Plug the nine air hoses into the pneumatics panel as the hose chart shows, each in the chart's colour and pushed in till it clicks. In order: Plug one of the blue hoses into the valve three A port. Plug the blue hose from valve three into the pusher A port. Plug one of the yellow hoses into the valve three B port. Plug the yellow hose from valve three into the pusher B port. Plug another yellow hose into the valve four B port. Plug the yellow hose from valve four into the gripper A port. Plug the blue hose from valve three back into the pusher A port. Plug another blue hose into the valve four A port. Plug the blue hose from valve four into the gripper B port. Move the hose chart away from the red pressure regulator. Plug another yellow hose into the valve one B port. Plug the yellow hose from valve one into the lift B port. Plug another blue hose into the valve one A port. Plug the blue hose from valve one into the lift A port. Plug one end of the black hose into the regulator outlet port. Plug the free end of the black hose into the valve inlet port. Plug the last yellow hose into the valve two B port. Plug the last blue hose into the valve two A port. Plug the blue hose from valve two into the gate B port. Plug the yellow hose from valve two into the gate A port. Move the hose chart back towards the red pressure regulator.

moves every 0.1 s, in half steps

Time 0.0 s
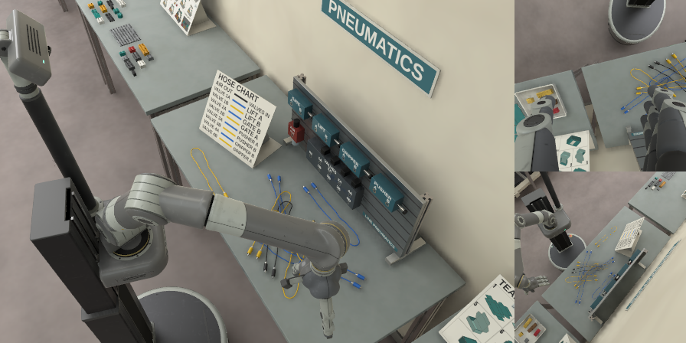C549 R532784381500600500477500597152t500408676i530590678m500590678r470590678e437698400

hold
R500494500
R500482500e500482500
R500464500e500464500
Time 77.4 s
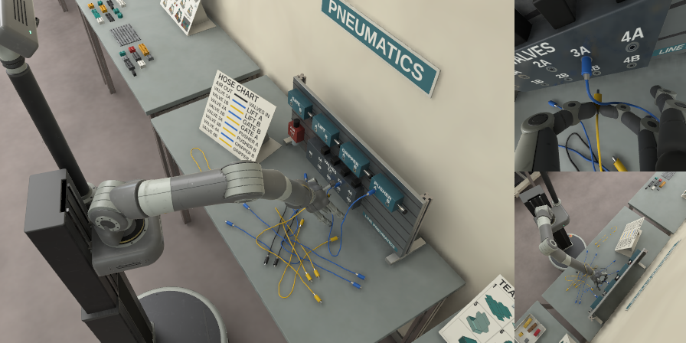C549 R558856517545575549538534414005t500481659i530594676m500509662r470595676e485727435

R521498511
R509498504
R504496501
hold
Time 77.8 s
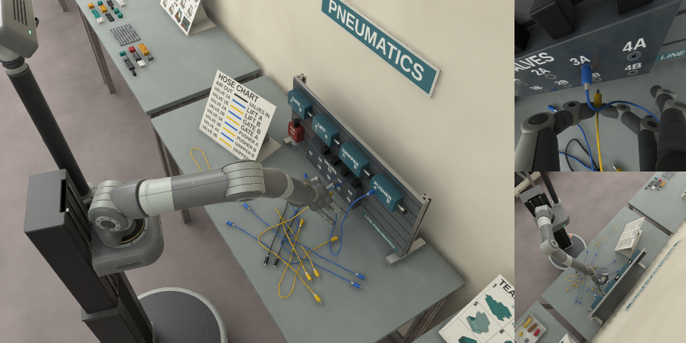C549 R560855518546574549537533413005t500481659i530594676m500509662r470595676e485729437

hold
hold
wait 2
R507500504
R517498510502502501500
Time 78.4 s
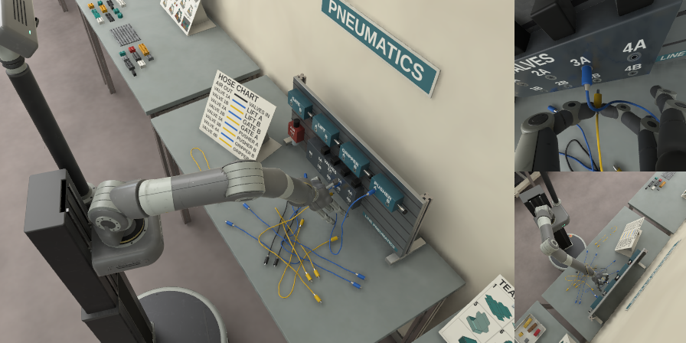C549 R561855518546574549537533413005t500481659i530594676m500509662r470595676e485729438

R519498512
R517498510
R512500507
R510500506500500498500
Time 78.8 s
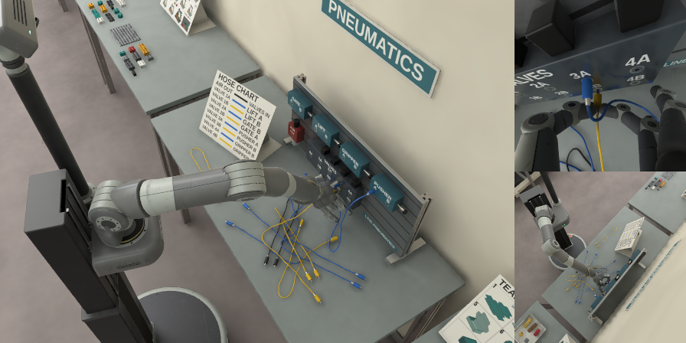C549 R565855521546574549536535413005t500481659i530594676m500509662r470595676e486731439

R507502503505504486500
R504502501509506477500e504516481
R504500499512508474500
R505498497512508474500
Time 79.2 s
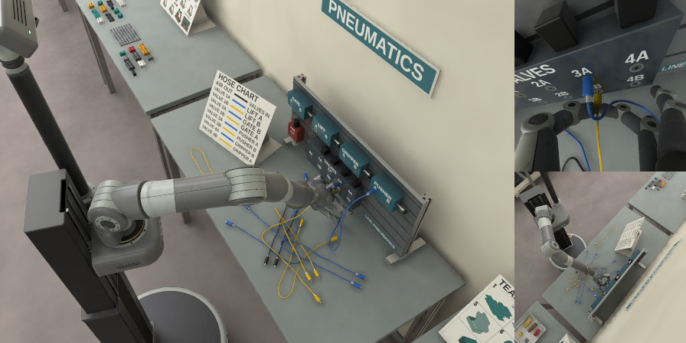C549 R565856521557565551538534414005t500481659i530594676m500509662r470595676e487735436

R505498497512508472500
R505498497512508472500
R506500499512508474500e507554476
R508500498512508474500
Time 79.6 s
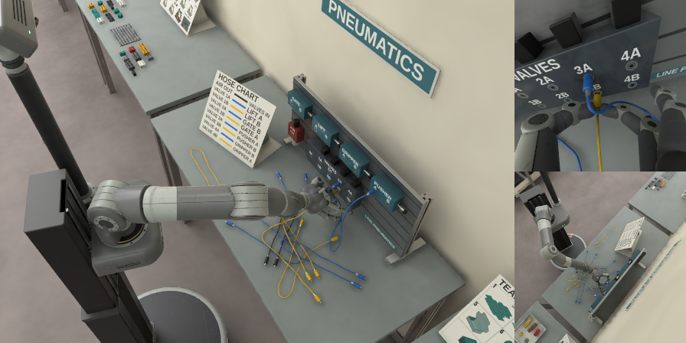C549 R565855520571548552539534415005t500481659i530594676m500509662r470595676e488744430

R508500500512508474500
R508500500512508474500
R511498502511506479500
R513498503507504486500
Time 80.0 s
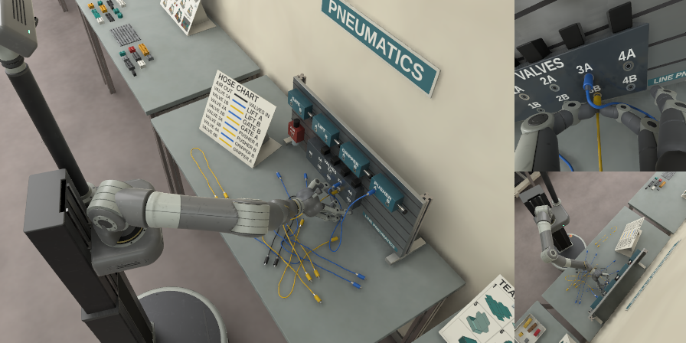C549 R565855520580531552541534416005t500481659i530594676m500509662r470595676e489757427

R517496504
R522494507
R523494509501502498500
R523496509
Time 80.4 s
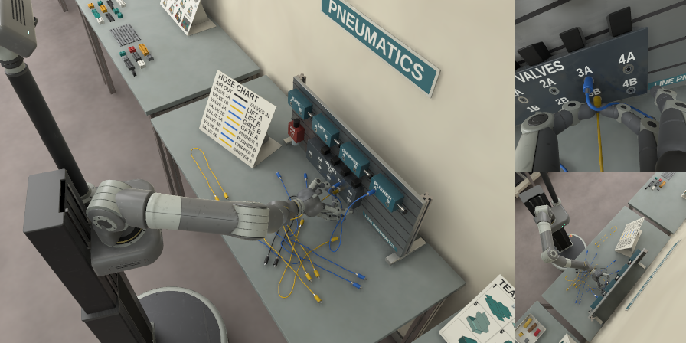C549 R567855521581528552542534416005t500481659i530594676m500510662r470595676e488759427

hold
hold
hold
R515498505t500522486i500503499m500468474r500502499
R511498502t500509494i500514493m500486487r500514493
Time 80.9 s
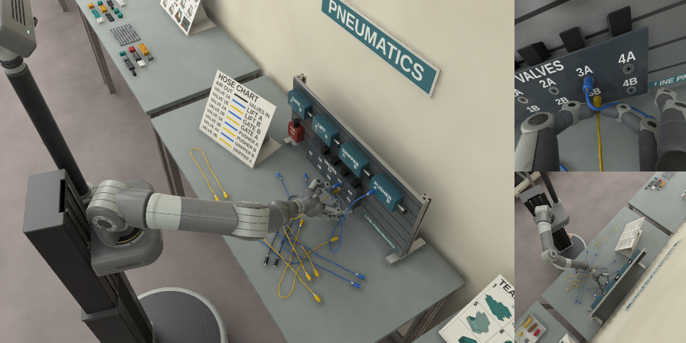C549 R567855521581528551542534416005t500481659i530595676m500510662r470595676e488760427

R506498499t500495498i500523486m500509496r500521487
R501496496t500489500i500522486m500518498r500525483
R486486483500500500500t500487502i500516489m500520500r500516489e499480486
R467476475500498502500t500491501i500510492m500514502r500510492
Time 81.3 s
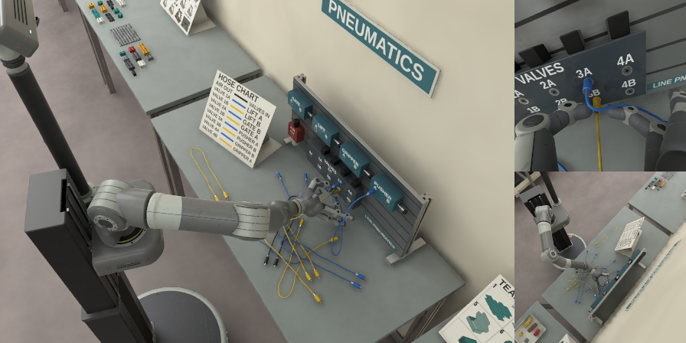C549 R566854520581528551542534416026t500474658i530618662m500523659r470620661e488758425

R451474483497492507500t500496500i500506495m500505501r500505496
R434478497493482514500
R419484515488474519500
R412490527483468525500
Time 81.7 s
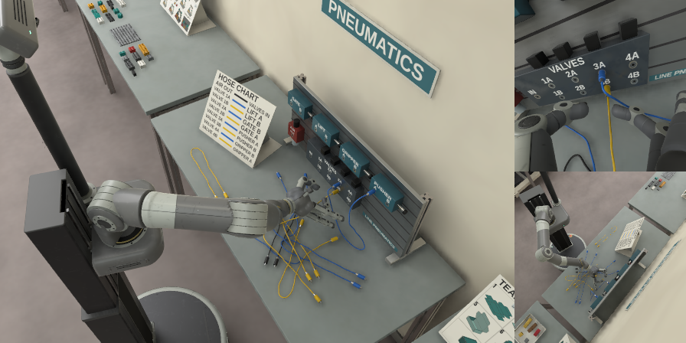C549 R552849519572537559548534419035t500470658i530624657m500528660r470625657e487744421

R409494532482466527500t500501500e487410524
R411496531482466527500e486418526
R413494533481466525500
R421496529481470523500
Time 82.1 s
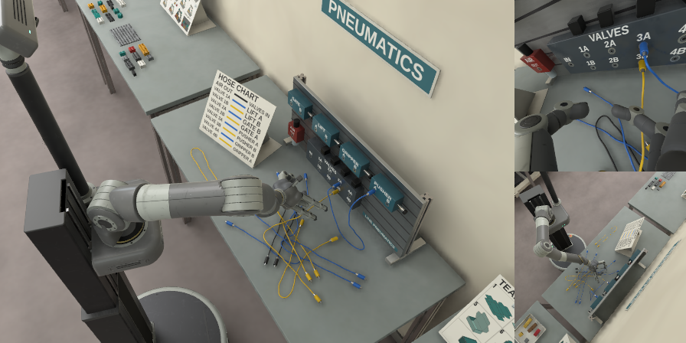C549 R532848526547557567560534428034t500470658i530625657m500528660r470625657e484727426

R442496522485478516500
R464498513490484511500
R481500507
R494498501499496502500
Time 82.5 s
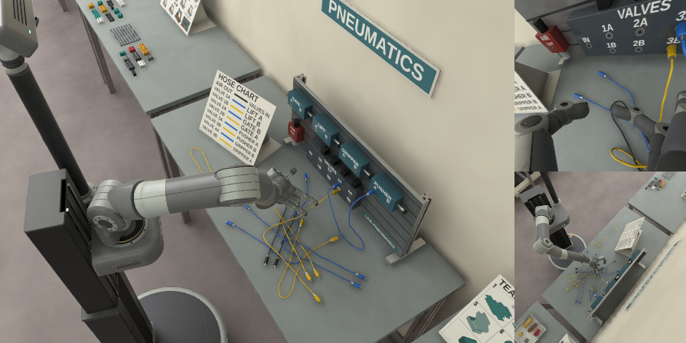C549 R522848529535566567566534433034t500470658i530625657m500528660r470625657e482722428

hold
hold
R500500500
hold
R498498500t500504500m500496500
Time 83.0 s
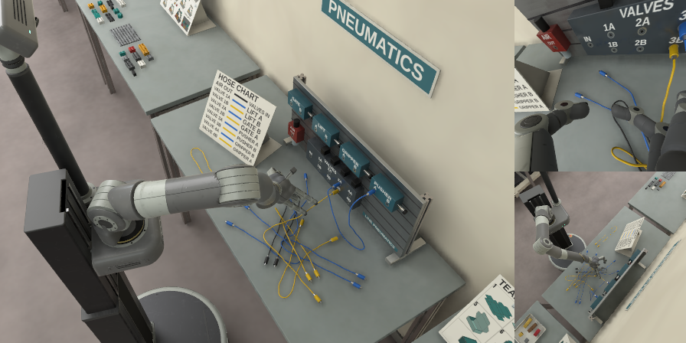C549 R522848529534566567566534433034t500470658i530625657m500528660r470625657e482722428

R491490496t500505500m500495500
R481478488m500495500
R463456474500502500500t500501499m500497499r500499501
R451444460498506499500t500507496i500495504m500487494r500496503
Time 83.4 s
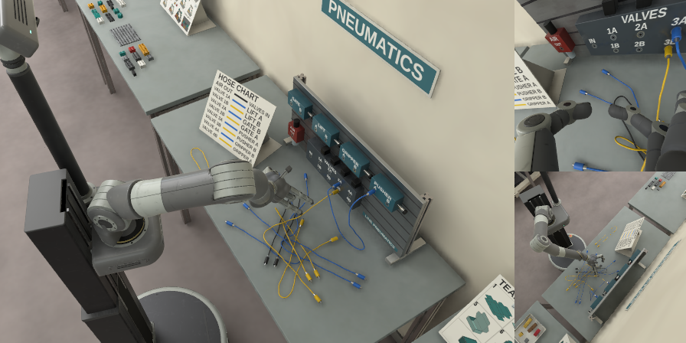C549 R516841525535566566565534432024t500475658i530624657m500523660r470625657e479715426

R463460433495524497500t500500499i500499500m500497499r500499500
R486488409492542494500t500507497i500496504m500488495r500497502e464434539
R510512397488554493500t500498502i500503497m500506504r500503498e480460554
R526526395484560492500m500506503
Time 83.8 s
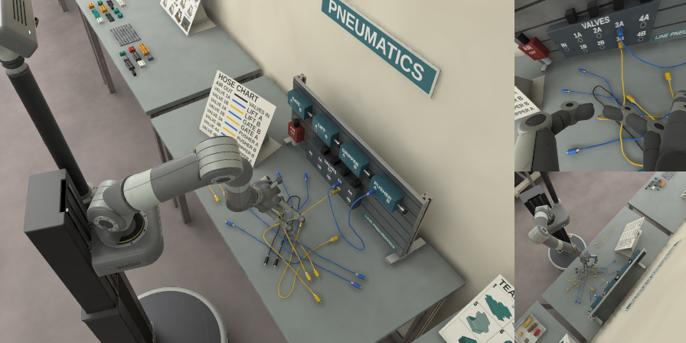C549 R515839504556568547541527413015t500478656i530622659m500516658r470624658e472702432

R533532396482560492500t500497502
R533534396482560494500i500505496
R531534396483562496500i500505496
R531534398481562498500
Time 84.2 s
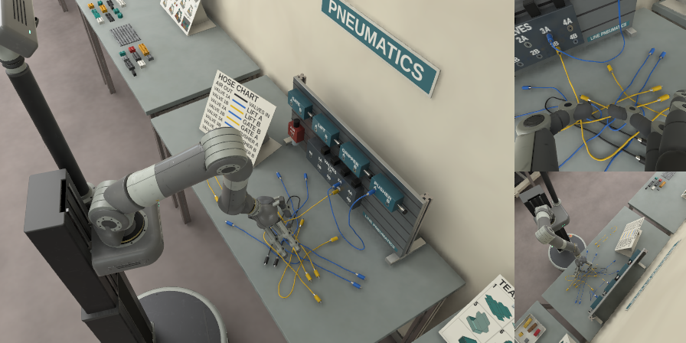C549 R522845483571569514504516401023t500476658i530622659m500522660r470625657e474704441

R534534399480562501500
R536534399480562503500
R536534399482562504500
R535534397483562506500
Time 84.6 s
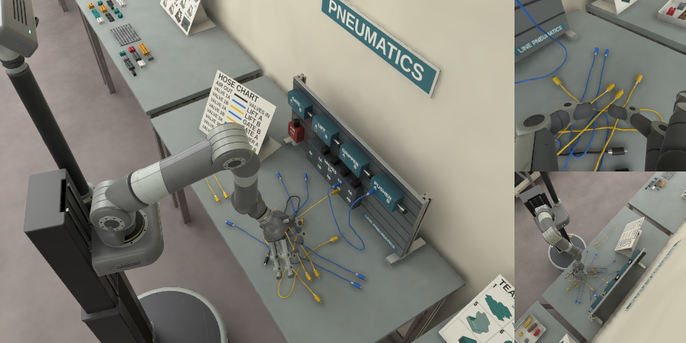C549 R529853460566570473460503408023t500476658i530625657m500522660r470625657e477710451

R535532397484562510500e520544514
R537532403486560510500e525554500
R534530412488552509500
R528524428492542508500
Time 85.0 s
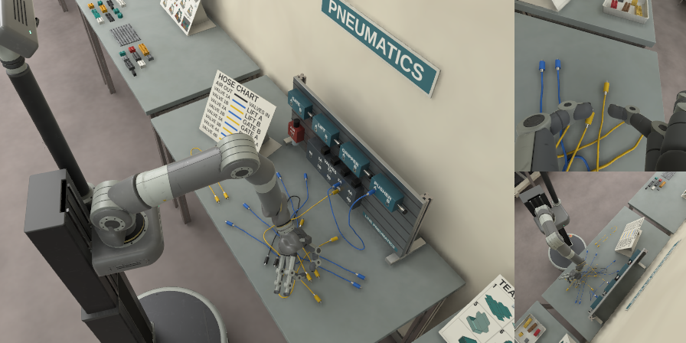C549 R537860436540569440423490437023t500476658i530625657m500522660r470625657e481720451

R519516450494530508500
R510510471497518505500
R505504486
R503500495498502500500
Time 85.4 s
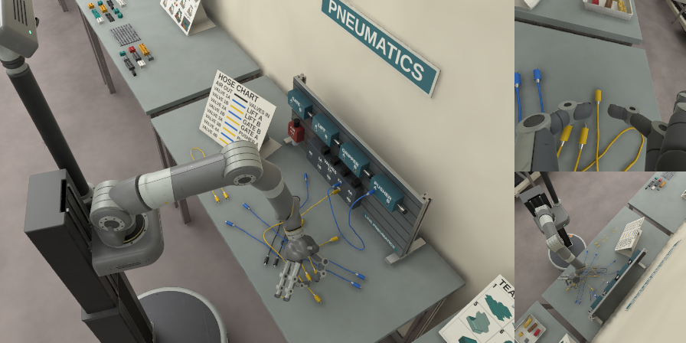C549 R539862430530569434416486447023t500476658i530625657m500522660r470625657e484725449

hold
R500502500
hold
hold
hold
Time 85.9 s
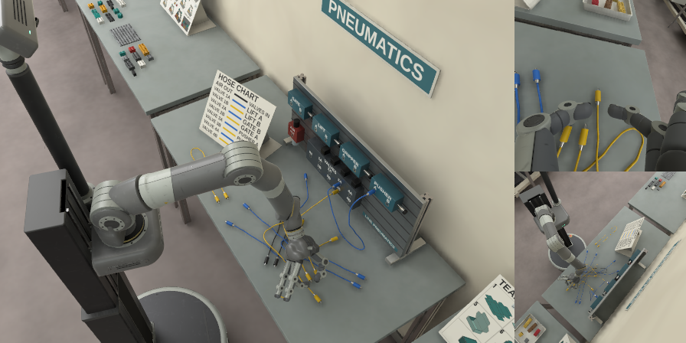C549 R539862430530569434416485447023t500476658i530625657m500522660r470625657e484726450

R505512486502502500500
R512528474
R515542468
R514548472
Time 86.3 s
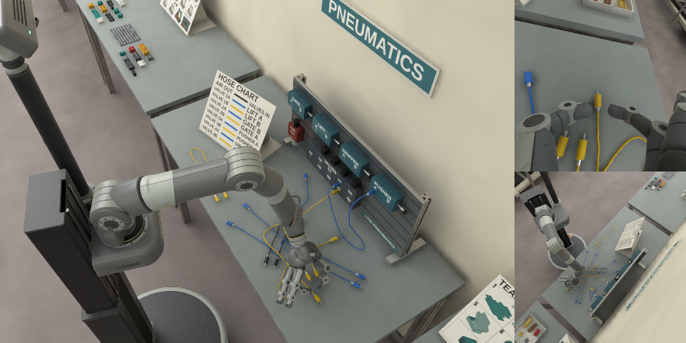C549 R541868425529569434416486448023t500476658i530625657m500522660r470625657e485731448

R508540484500500498500e510538491
R501528496
R498514500
R498506500
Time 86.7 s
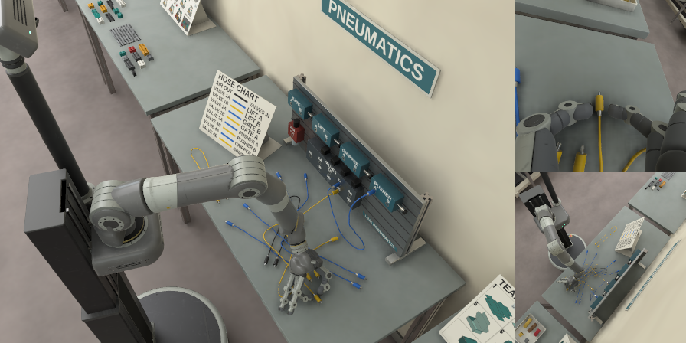C549 R542874423530569434416487448023t500476657i530625657m500522660r470625657e487736447

hold
R498504500500500502500t500504501m500496500
Rt500504501m500495500
Rt500504501m500495500
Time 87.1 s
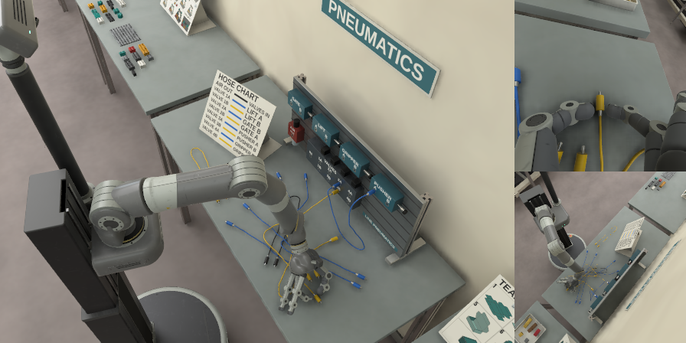C549 R542874423530569434416487448016t500479657i530625657m500519660r470625657e487736447

Rt500503501m500495500
Rt500503501m500495500
Rm500495500
Rt500503500m500495500
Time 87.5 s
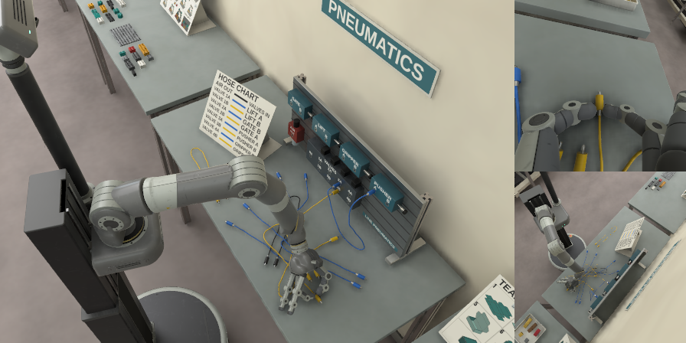C549 R542874423530569434416487448008t500482658i530625657m500513660r470625657e487736447

Rt500504500m500499500
Rt500502498m500495497
Ri500498502r500498502
Rt500502498i500497502m500494497r500497502
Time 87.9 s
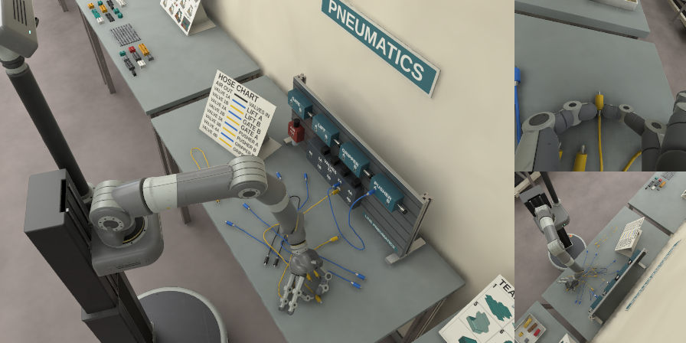C549 R542874423530569434416487448007t500483657i530624658m500513660r470624658e487736447

R498494499t500503499i500497503r500497503
R498482500i500497502m500493497r500497502
R500462500t500504498i500495504m500493497r500494504
R500448500t500505498m500492497r500495504
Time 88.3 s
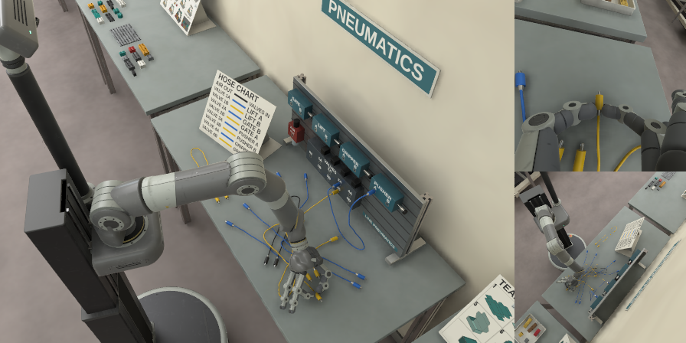C549 R542868423530569434416487448006t500482658i530619662m500512660r470618662e486732446

R500452500t500506497i500492506m500491496r500493505
R500466500i500492506r500494504
R500482498t500507496i500492505m500489494r500492505
Rt500508496i500494504r500493504
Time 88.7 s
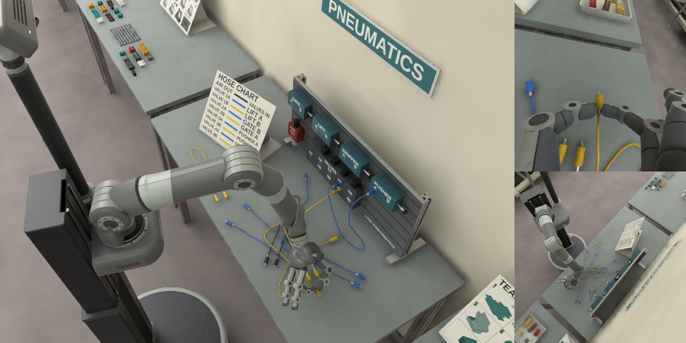C549 R542862423530569434416486448006t500482658i530610668m500512660r470611667e484725446

R500500500i500494503m500488494r500495504
Rt500509496i500494503m500487493r500495503
Rt500509495i500494503m500486492r500495503
Ri500495503r500494504
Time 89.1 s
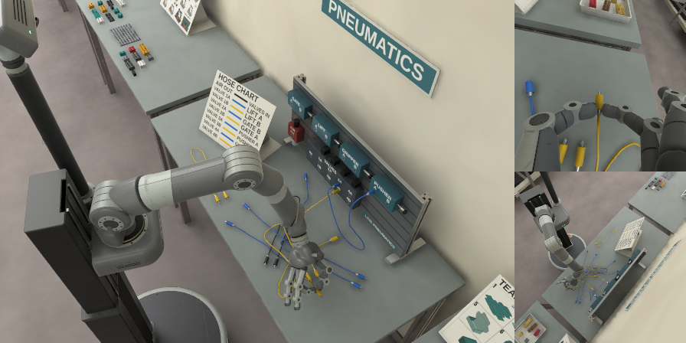C549 R542862423530569434416486448006t500483658i530603672m500512660r470604671e484726446

Rt500510494i500496503m500485491r500495503
R501492504500492498500i500496503m500484491r500495503e497492497
R503484512499482494500t500511494i500496502m500483490r500495502e493480504
R503468522496468491500i500496502r500495502e486464510
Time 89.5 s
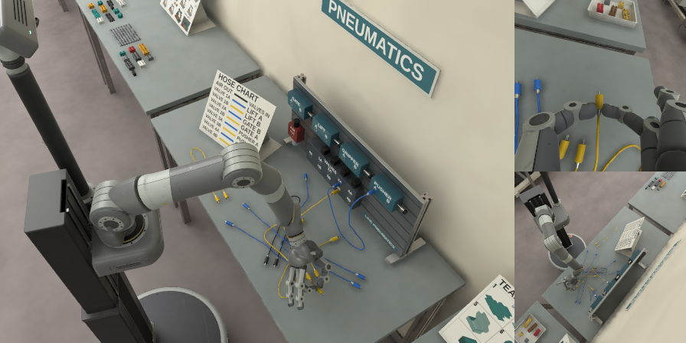C549 R543859425538567436421488440006t500483659i530598675m500512661r470598675e483724446

R507454531495454487500e481452507
R515446536498446484500t500511493i500497501r500498501e476446495
R524442540500442484500t500513492m500481488e476448479
R533442542503442485500i500499500m500480487
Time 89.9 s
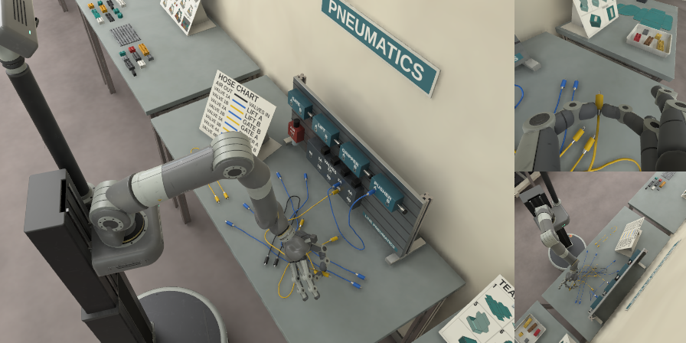C549 R547847434568560458451494413006t500483659i530595676m500512661r470596676e479712445

R541442544507444486500t500514491i500503499m500479486r500502499
R545442543508446490500t500515491i500505498m500478486r500504498
R549440540508446492500i500506497r500506497
R550438539505448497500t500516490i500505497m500477485r500505497
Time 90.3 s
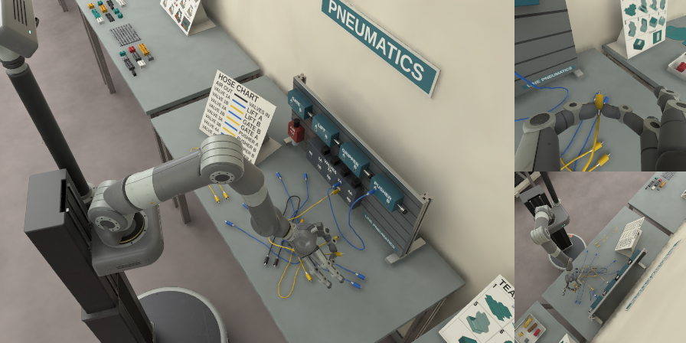C549 R558834444582556491489501401006t500483659i530600674m500512661r470600674e473703433

R550434539503450503500m500476484r500504498
R552430539500450508500
R552428535493450512500t500517489m500475483
R549426532487452515500
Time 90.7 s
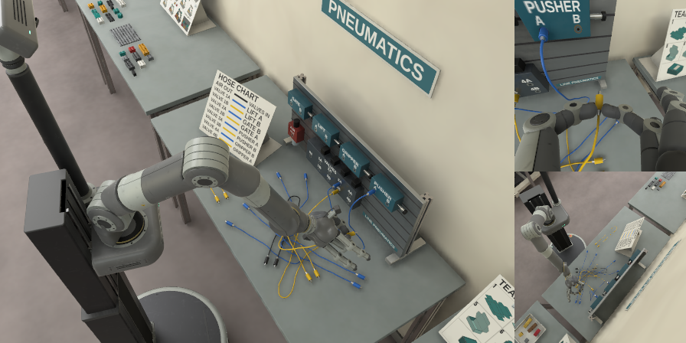C549 R569819454576563519526498403005t500483659i530603672m500512661r470603672e465695424

R552428535485458516500i500499501m500473482r500499501
R560438537484466512500
R569454539488474509500t500518488m500472481r500498501
R568476537495486505500t500519487i500498501m500472479
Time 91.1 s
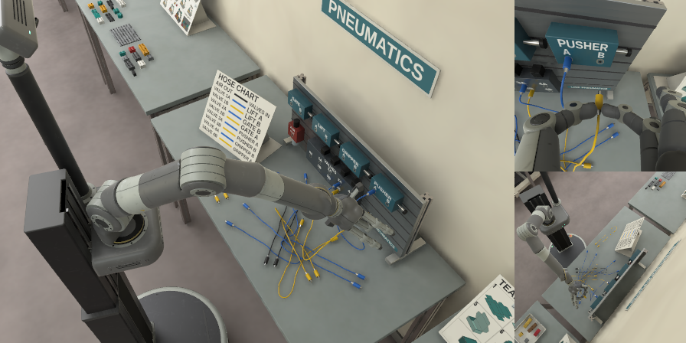C549 R582808462564571528547491412005t500483659i530602673m500512661r470601673e464695417

R556492530498496500500
R539498526i500498501m500471478r500499501
R525498517t500520486i500498501m500470478r500498501
R512498505i500497501r500497501
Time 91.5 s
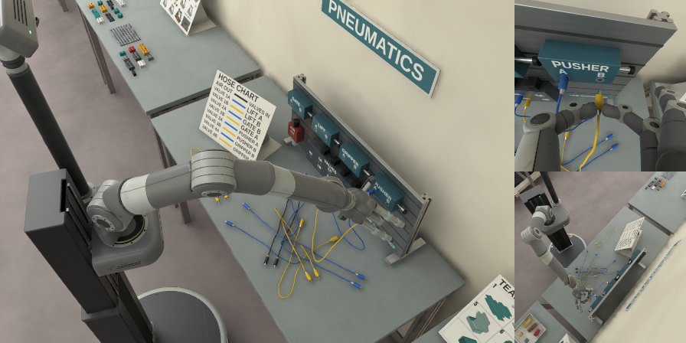C549 R590807467564571528548491413005t500483659i530600674m500512661r470600674e469700420

R504500501t500517488i500494503m500474482r500495502
Rt500514491i500492504m500479486r500492503
Rt500511492i500494503m500483489r500494503
Ri500497501r500497502
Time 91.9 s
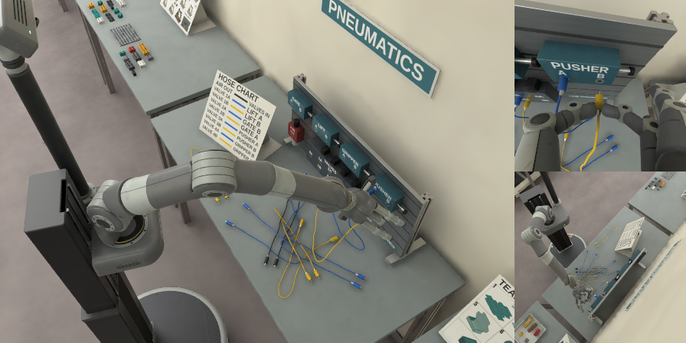C549 R590808467564571528548491413005t500483659i530592677m500512661r470592677e470701420

Ri500500499
Ri500502499r500501499
R505498503500500502500
R512496507497498507500
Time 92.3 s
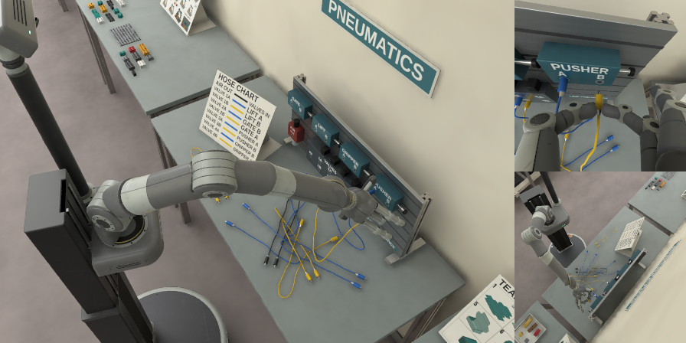C549 R591807467563572528548492413005t500483659i530594676m500512661r470593677e470701420

R517494510496498507500
R517496512497500505500
R515498511499500502500
R512498507
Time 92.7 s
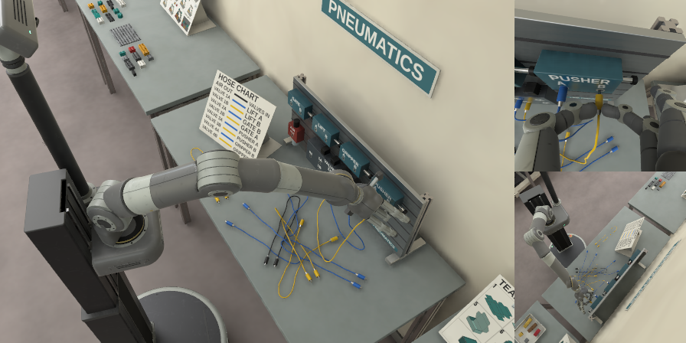C549 R594807470561575527549491413006t500483659i530594676m500512661r470593676e472704423

R509500504503500495500
R505500503509498486500t500513492m500481488r500501500
R504500501515498476500t500515491m500478485
R502502501517498469500t500517489m500475482
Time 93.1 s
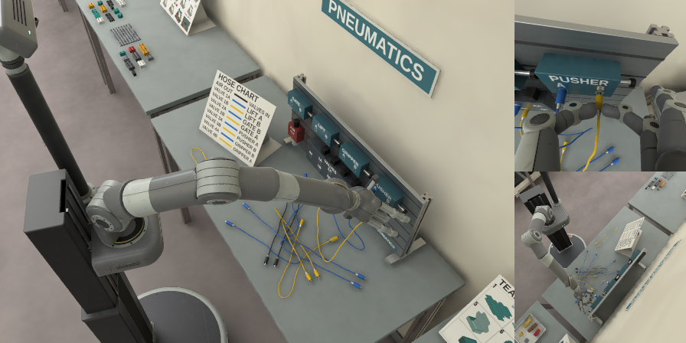C549 R595807470569564533549492413006t500483659i530594676m500512661r470594676e472705418

R502502501517496467500t500519487m500472479
R502500501519496469500t500521486m500469476e504542437
R502500501519496469500t500522484m500467473
R503500503519496467500
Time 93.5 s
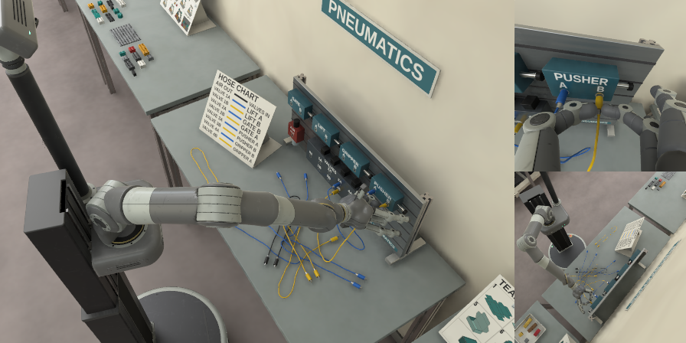C549 R595807470581542542549491414005t500483659i530594676m500512661r470594676e473713406

R505500505518496471500
R508498506512498481500m500467474
R512496507507500488500
R515496511
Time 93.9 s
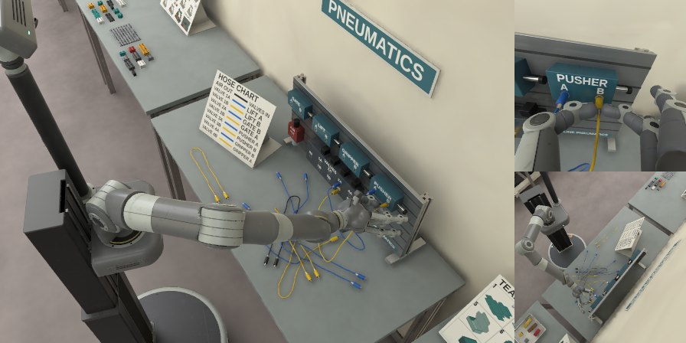C549 R595807470585528545549492413006t500483659i530594676m500512661r470594676e474723399

R517498512
R520498514
hold
R513498509
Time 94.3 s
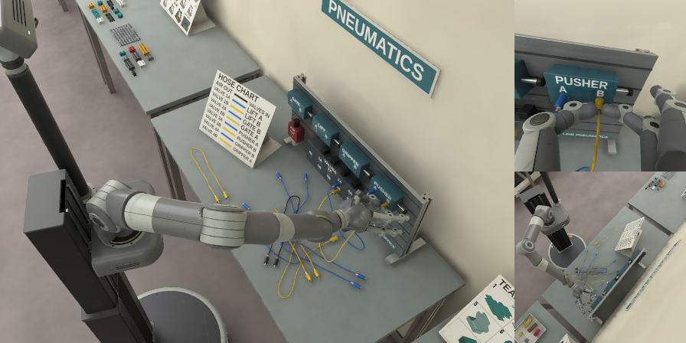C549 R596807471585528545549492413006t500483658i530594676m500512661r470594676e474724399

hold
hold
hold
R508498508t500513492m500479487
R506498507t500501499m500497499
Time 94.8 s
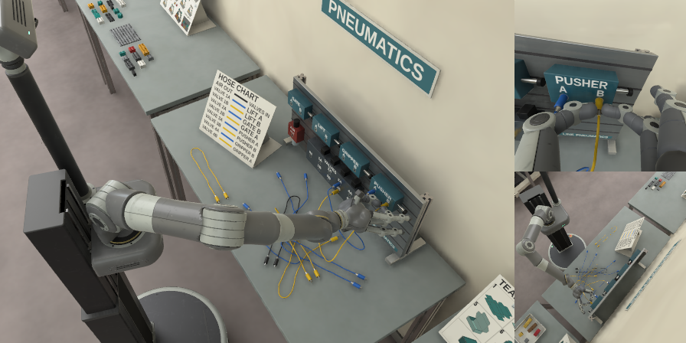C549 R596807471585528545549492413006t500483658i530594676m500512661r470594676e474724399

R501498504t500499500m500501500
R494496499t500497500m500503500
R482488492t500495500m500504500
R467478483t500492500i500507497m500508499r500507497
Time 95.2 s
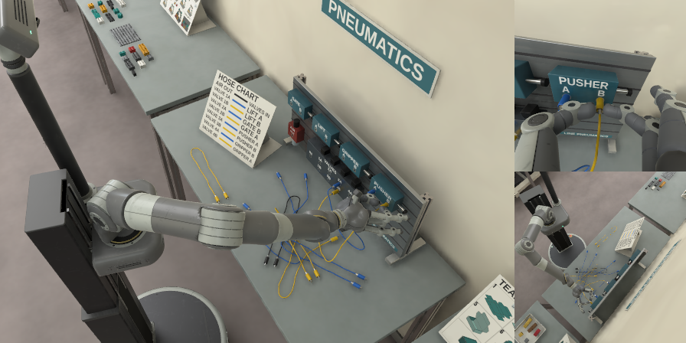C549 R594805470585528545549491413012t500480658i530594676m500515661r470595676e473722398

R450470473497500505500t500487501i500519490m500514500r500518490
R434470466494502510500t500491500i500523486m500512499r500520489
R419482462492510516500i500519487r500519488
R410500460491520521500i500513490r500514490e452394548
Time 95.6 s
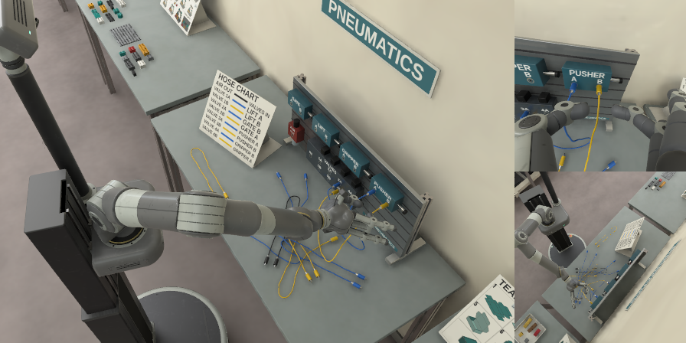C549 R578800461584537539545492411033t500471658i530617663m500528660r470617664e463706396

R428520474492528518500i500508493r500509492e477412584
R456532488495534512500i500505496
R470538493494538510500i500503497r500503497
R470540493494542510500m500499500r500503497
